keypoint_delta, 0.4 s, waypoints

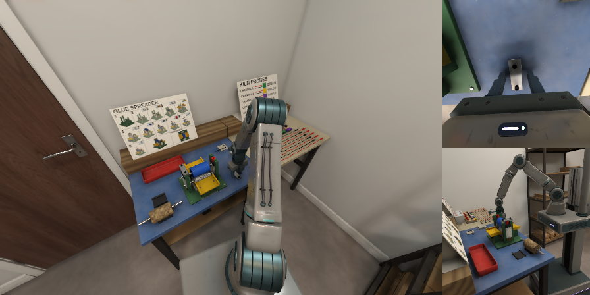R 95 727 573, 0 100 1, 85 -1 53, 47. Base. Camera 1543, 0 66 75, 100 0 0

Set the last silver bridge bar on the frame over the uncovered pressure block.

R500500500540500525460501476 B500500500
